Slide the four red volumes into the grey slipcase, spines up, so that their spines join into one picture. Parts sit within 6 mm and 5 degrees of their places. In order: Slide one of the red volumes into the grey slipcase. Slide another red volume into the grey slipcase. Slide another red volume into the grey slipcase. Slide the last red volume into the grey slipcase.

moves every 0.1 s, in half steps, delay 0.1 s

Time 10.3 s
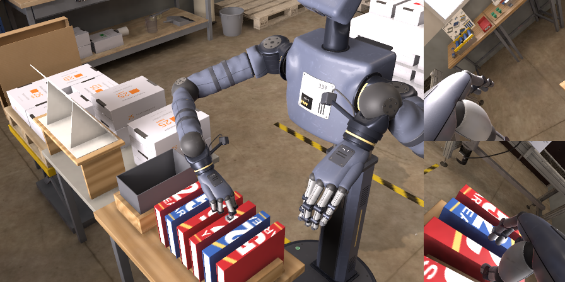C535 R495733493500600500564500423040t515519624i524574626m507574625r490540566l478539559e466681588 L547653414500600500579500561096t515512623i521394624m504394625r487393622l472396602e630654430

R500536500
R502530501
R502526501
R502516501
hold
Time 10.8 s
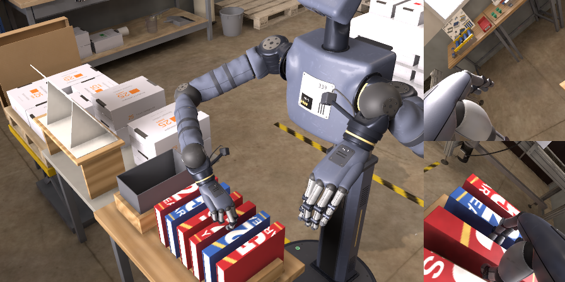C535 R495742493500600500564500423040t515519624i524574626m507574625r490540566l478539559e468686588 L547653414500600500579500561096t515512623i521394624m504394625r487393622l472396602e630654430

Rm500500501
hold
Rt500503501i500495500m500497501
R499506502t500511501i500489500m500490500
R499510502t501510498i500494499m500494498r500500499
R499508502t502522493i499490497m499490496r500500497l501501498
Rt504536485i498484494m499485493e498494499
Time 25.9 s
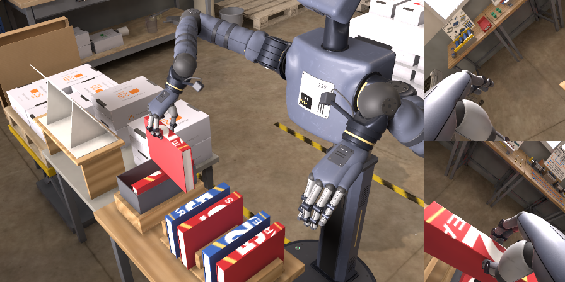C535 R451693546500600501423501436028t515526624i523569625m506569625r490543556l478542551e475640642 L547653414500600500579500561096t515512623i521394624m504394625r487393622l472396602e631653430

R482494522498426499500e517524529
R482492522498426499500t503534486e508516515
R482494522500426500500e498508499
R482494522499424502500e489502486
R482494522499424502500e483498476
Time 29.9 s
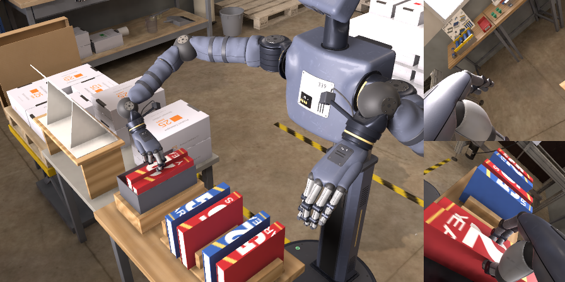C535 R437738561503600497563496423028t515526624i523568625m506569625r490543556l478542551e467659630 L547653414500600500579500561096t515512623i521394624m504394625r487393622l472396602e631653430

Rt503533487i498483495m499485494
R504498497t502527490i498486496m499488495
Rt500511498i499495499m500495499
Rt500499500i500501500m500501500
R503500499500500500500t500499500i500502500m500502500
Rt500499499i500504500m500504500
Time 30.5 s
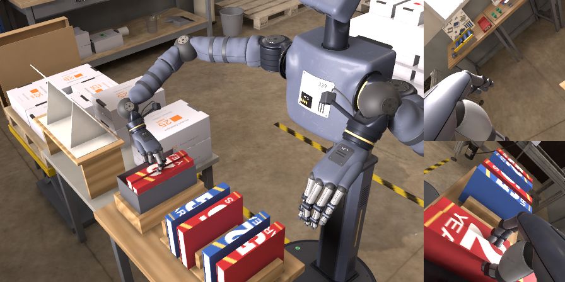C535 R437737560503600497563495423029t515524624i523568625m507568625r490543556l478542551e467659630 L547653414500600500579500561096t515512623i521394624m504394625r487393622l472396602e631653430

Rt500493500i500506500m500506500r500500503l501498502
Rt500494500i500504500m500504500r500499504l501498503
Rt500497500r500498507l500498506
R500498500l500500504
R502480496503500504500r500501503l500500502
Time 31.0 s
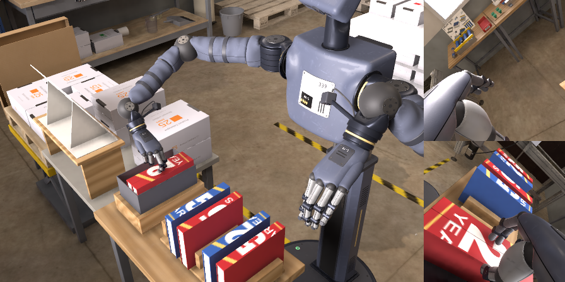C535 R437738560503600497563496423041t515519624i524574625m507574625r490541562l478539556e467660630 L547653414500600500579500561096t515512623i521394624m504394625r487393622l472396602e631653430

R506458492506500505500r500500502l500500502
R522450473r500500502
R544454448502500501500e498474495 Le502500501
R557472430r500499502l501500502e494476481
R564490422
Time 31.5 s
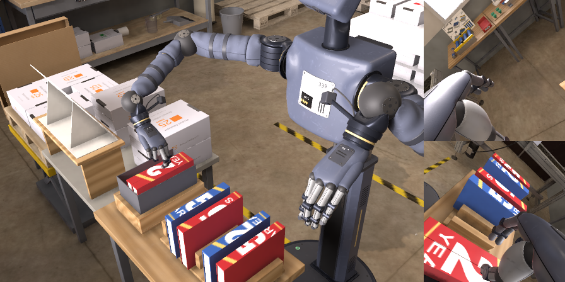C535 R444727552500600500563500423041t515519624i524574625m507574625r490541565l478539558e467655631 L547653414500600500579500561096t515512623i521394624m504394625r487393622l472396602e631653430

R566500417
R567502415500500500500
R568502418e485492445
R567500420e486488444
R565500419e487490437 Le502496501
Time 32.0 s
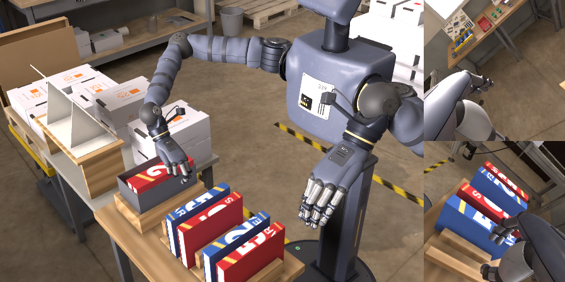C535 R462727530500600501563500423041t515519624i524574625m507574625r490540566l479539560e464652619 L547653414500600500579500561096t515512623i521394624m504394625r487393622l472396602e630654430

R567504415e489492428
R569506416e493494425
R569500416e497490420
R568498418e501488418
R569500421e506490416
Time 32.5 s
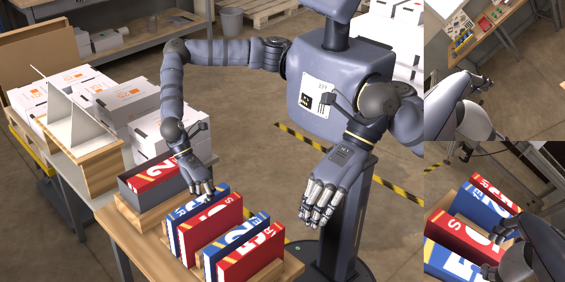C535 R481728507500600501563500423041t515519624i524574625m507574625r490540566l479539560e462650599 L547653414500600500579500561096t515512623i521394624m504394625r487393622l472396602e630654430

R567498420e513488412
R567498420e517490412 Le502498501
R565496419e523492411
R565502420e528498413
R565508420e534504414
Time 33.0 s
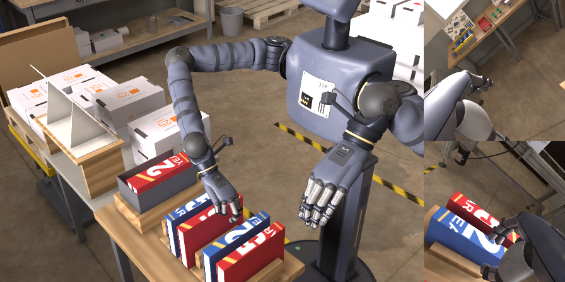C535 R500728485500600501563500423041t515519624i524574625m507574625r490540566l479539560e466647575 L547653414500600500579500561096t515512623i521394624m504394625r487393622l472396602e630653430

R564512422e538508416
R551526438e534516432
R534542459
R516546481
R503538495
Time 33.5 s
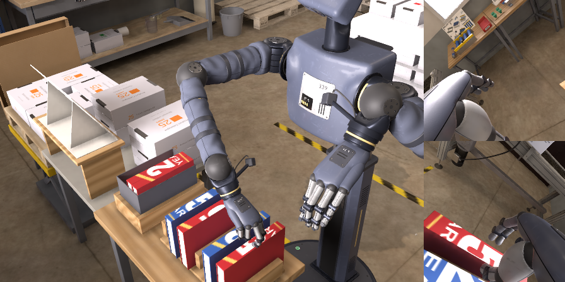C535 R513735469500600501563500423041t515519624i524574625m507574625r490540566l479539560e475651555 L548653414500600500579500561096t515512623i521394624m504394625r487393622l472396602e630654430

R497534501
R499532502
R500520500
hold
hold
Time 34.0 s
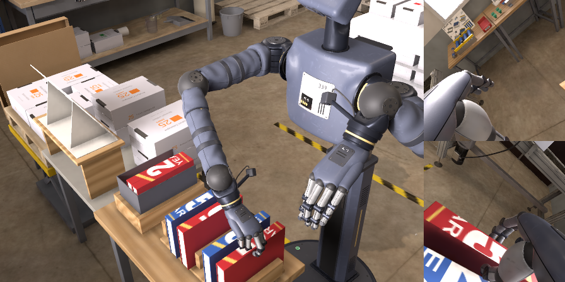C535 R513743469500600500563500422041t515519624i524574625m507575625r490540566l479539560e476658553 L547653414500600500579500561096t515512623i521394624m504394625r487393622l472396602e630654430

hold
R499502502t500503500i500497500m500497500
R500506500t500511500i500489500m500489500
Rt500504500i500498500m500498500r500500499l500500499
Rt501515497i499494498m499494497r500500497l500500498
Rt503529490i498488496m499488494l500500497
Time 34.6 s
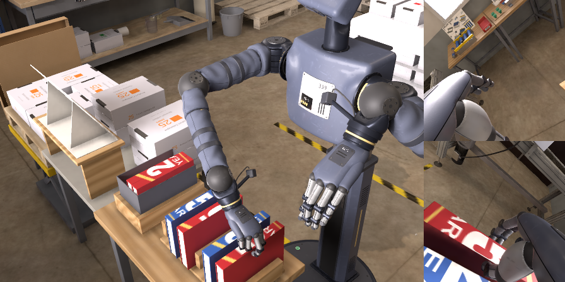C535 R513743468500600500563500422031t515523624i524569626m507570626r490540566l479539560e476658553 L547653414500600500579500561096t515512623i521394624m504394625r487393622l472396602e630654430

Rt504537484i498481494m499482492r500500497
R499500502t504534485i498481494r500500497l501500497
Rt504537484i498477493m499478492r500500497
Rr500500497l500501498
R499496502r500500497l500500498
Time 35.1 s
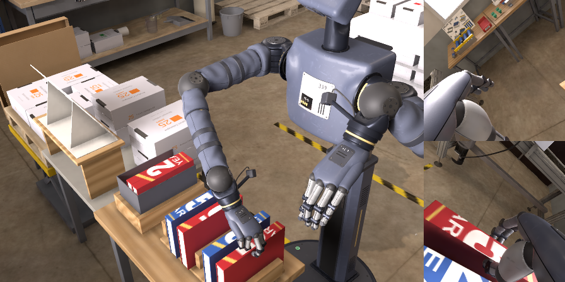C535 R513744469500600500563500423028t515528623i524570625m506570625r490540561l479539555e476659553 L547653414500600500579500561096t515512623i521394624m504394625r487393622l472396602e630654430

R499484502t504538483l500500498
R500464500r500501497l500501498
R499428497e497448505
R499400497t504537484i497480494m499481492l500501498e497430510
R503380499t504536485r499501499e497428514
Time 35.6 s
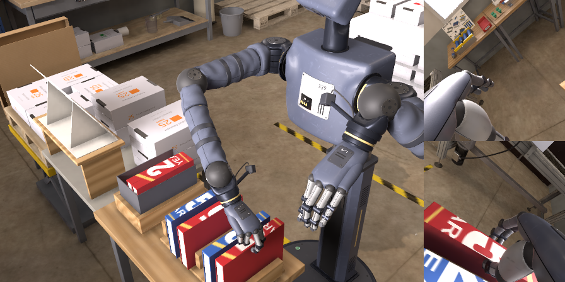C535 R513737469500600500563500422028t515526624i524569625m506569625r491541557l479541552e476653554 L547653413500600500579500561096t515512623i521394624m504394625r487393622l472396602e630654430

R504378500t504535485m499482492l500501499e500432518
R502378501t504534486i498481494r499502499e503434517
R500384504t504533487m500483493e503440521
R490388515i498482494e500444531
R480400530e492454543
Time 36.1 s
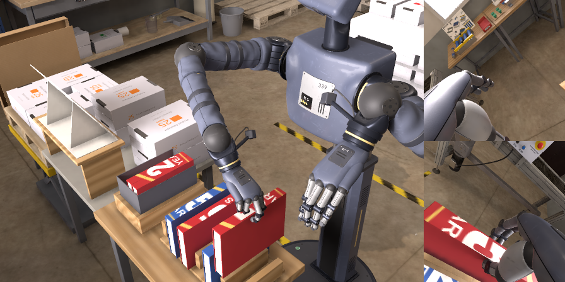C535 R513707468500600500563500422028t515526624i524569626m506569625r490542556l478542551e476635559 L547653414500600500579500561096t515512623i521394624m504394625r487393622l472396602e630654430

R459432555t503532487e479472563
R440466575e469490580
R429490588e466504590
R426492588e471508593
R430496590e477512594
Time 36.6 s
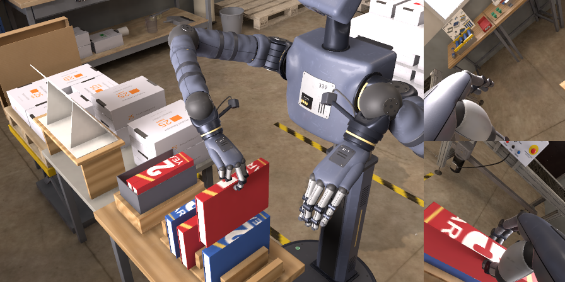C535 R501693484500600500563500422028t515526624i524569625m507569625r490543556l478542551e469630577 L547653414500600500579500561096t515512623i521394624m504394625r487393622l472396602e630654430

R433496589e483514592
R435496588e488516590
R434496588e493518586
R430496586e498520580
R428496585e504518576
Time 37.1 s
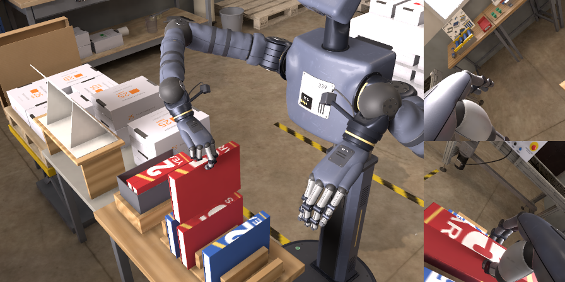C535 R481693507500600500563500422028t515526624i524569625m507569625r490543556l478542551e464634603 L547653414500600500579500561096t515512623i521394624m504394625r487393622l472396602e630654430

R430498586e507518571
R432494587e511516568
R432494587e513516563
R431494588e514516556
R430490590e513514549
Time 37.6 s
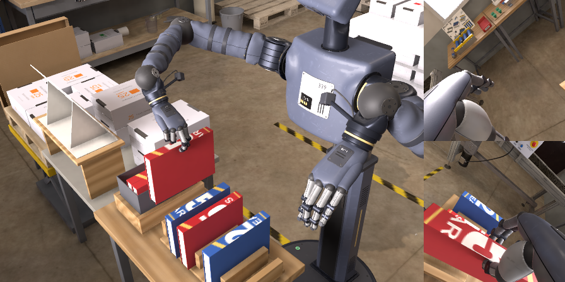C535 R461694531500600500563499422028t515526624i524569625m507569625r490543556l478542551e466640623 L547653414500600500579500561096t515512623i521394624m504394625r487393622l472396602e630654430

R430490590e514512543
R432492587e512510533
R433494585e510508525
R438492579e508506520
R445494573e505506512
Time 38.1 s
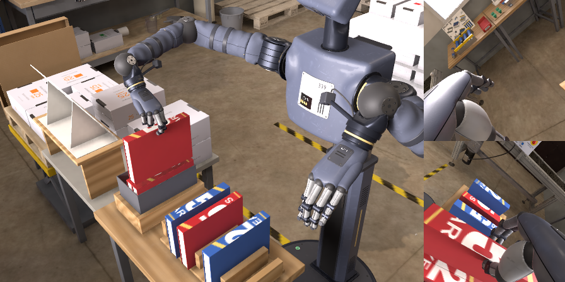C535 R441694555500600499563499422028t515526624i524569625m507569625r490543556l478542551e470644634 L547653414500600500579500561096t515512623i521394624m504394625r487393622l472396602e630654430

R458494557e502504505 Le502498501
R469494540e500502500
R486492520e499496497
R498492504
hold
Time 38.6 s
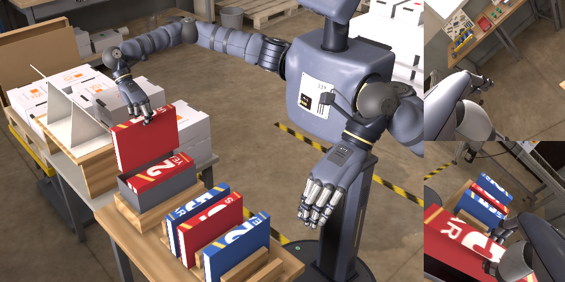C535 R430695569501600500563499422028t515526624i524569625m507569625r490543556l478542551e471645636 L547653414500600500579500561096t515512623i521394624m504394625r487393622l472396602e630654430

hold
hold
hold
R504492500
hold
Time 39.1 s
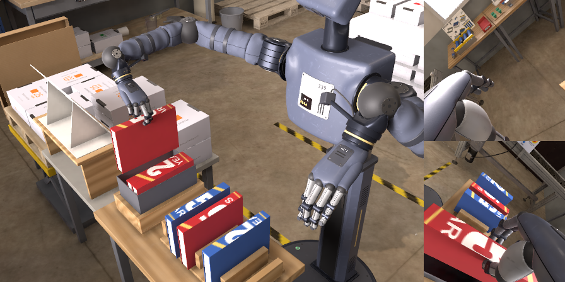C535 R430694569500600500563500423028t515526624i524569625m507569625r490543556l478542551e471645636 L547653414500600500579500561096t515512623i521394624m504394625r487393622l472396602e630654430

hold
hold
R503514504497500505500
R501536507494500508500
R503540508494500508500
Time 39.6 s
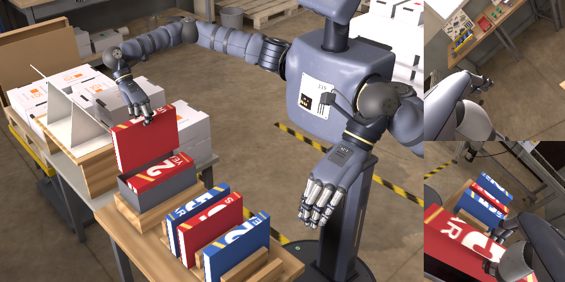C535 R430696569499600499563500422028t515526624i524569625m507569625r490543556l478542551e471646637 L547653414500600500579500561096t515512623i521394624m504394625r487393622l472396602e630654430

R504530504495500506500
R506522501496500504500
R510514503
R516506508504500497500
R521502513509498491500
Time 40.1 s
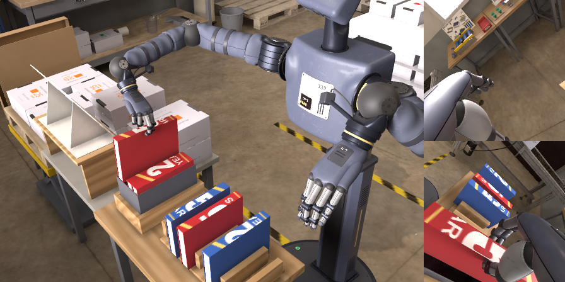C535 R431706570494600495563500422028t515526624i524569625m507569625r490543556l478542551e473650641 L547653414500600500579500561096t515512623i521394624m504394625r487393622l472396602e630654430

R516500508511500487500
R506500501512500486500
R498504495512500486500t504533487e480492463
R496508491509500487500e479494461
R493516487e486502470
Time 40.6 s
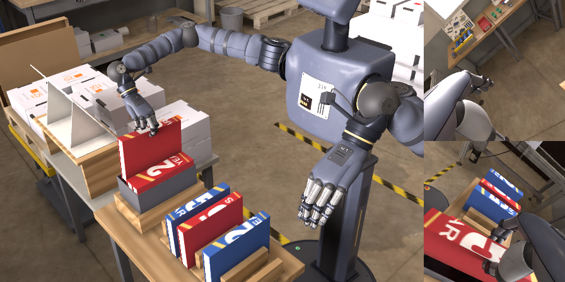C535 R433708571505600504563500423028t515526624i523569625m507569625r490543556l478542551e470649637 L547653414500600500579500561096t515512623i521394624m504394625r487393622l472396602e630654430

R491524487497500501500e491508482
R495538488490500506500e496514496
R502554492487500507500e500522504
R507564495488500505500e503524508
R509564496489500504500e501526503
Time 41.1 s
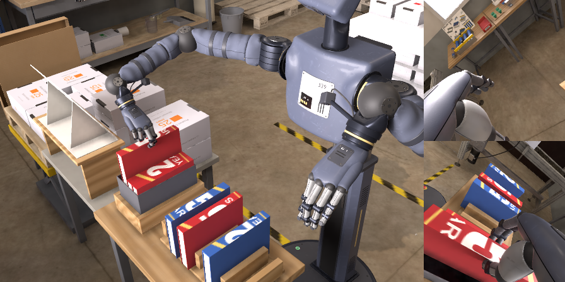C535 R431719568505600501563497423028t515526624i524569625m507569625r490543556l478542551e468653633 L547653414500600500579500561096t515512623i521394624m504394625r487393622l472396602e631653430

R506556496e497518496
R504550497499500502500
R502534496
R504522497
R504508497499500502500
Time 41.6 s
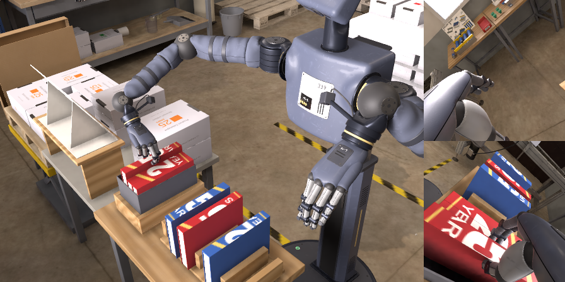C535 R432736567503600497563496423028t516526624i524569625m507569625r490543556l478542551e468658631 L547653414500600500579500561096t515512623i521394624m504394625r487393622l472396602e630654430

hold
R504494500500500500500t503534486i498483495m498484494
hold
R503500499t502527491i499487497m499488496
Rt501509498i500496499m500496499
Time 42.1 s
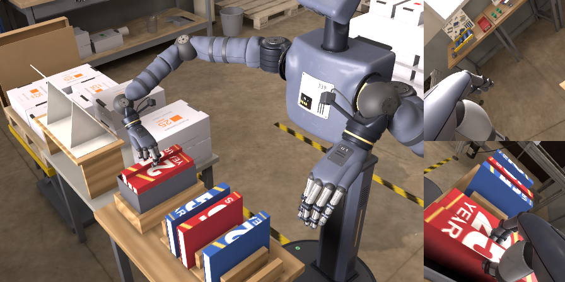C535 R432738567503600497563496423028t515526624i523569625m507569625r490543556l478542551e468659631 L547653414500600500579500561096t515512623i521394624m504394625r487393622l472396602e630654430

R503502499t500499500i500501500m501501500
Rt500498500i500502500m501502500
Rt500499499i500505500m501504500
Rt500493500i500508500m500507500r500499502l500499501
Rt500495500i500508500m499507500r501497503l500500503
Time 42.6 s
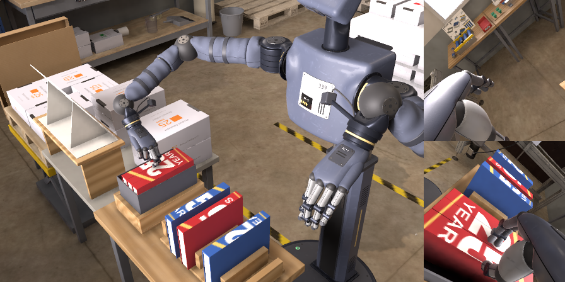C535 R432738567503600497563496423032t515524624i524570625m508570625r490543556l478542551e467659630 L547653414500600500579500561096t515512623i521394624m504394625r487393622l472396602e630654430

Ri500506500m498507500r500498506l500499503
R502498501i500504500r500499504l501498506
R504478496504500502500t500501500r500500503
R510456485506500505500i500498500m500498500r500500502l500500503
R531454460504500504500i500495500m500496500r500500502l500500502
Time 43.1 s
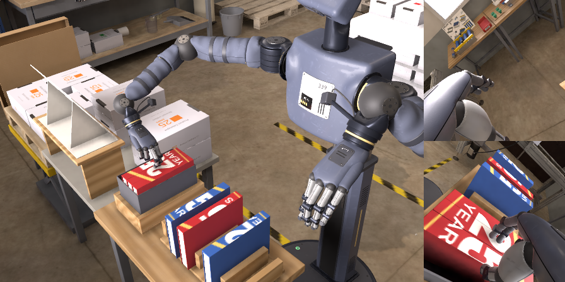C535 R432736567502600498563497423045t515519624i524579625m506579625r490540562l479540557e468659631 L547653414500600500579500561096t515512623i521394624m504394625r487393622l472396602e630654430

R555464436r500500502e501476498
R565482423r500500502e494482486
R568496418r500500502e490490475
R572504415e488494467
R571502412e486492457
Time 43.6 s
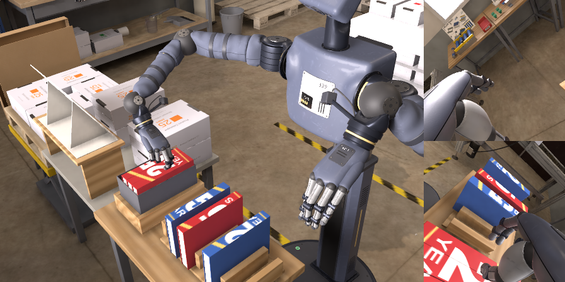C535 R446729550500600500563500423040t515520624i524574625m506575625r490540565l478540559e467653629 L547653414500600500579500561096t515512623i521394624m504394625r487393622l472396602e631653430

R569498412e485490450
R572498411e484494443
R573498409e486492435
R573502412e488490427
R572502415e491492424
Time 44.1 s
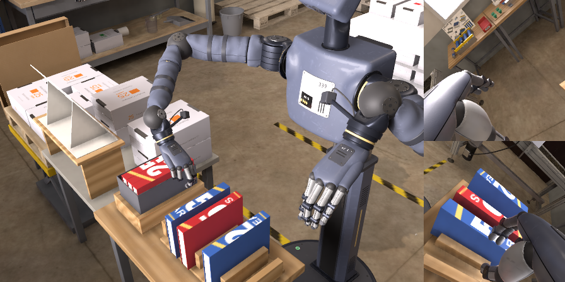C535 R466729526500600500564500423040t515520624i524574625m506575625r490540566l479540559e463651614 L547653414500600500579500561096t515512623i521394624m504394625r487393622l472396602e631653430

R569504416e495492421
R558524429e498504423
R542538443
R522544469
R507540490
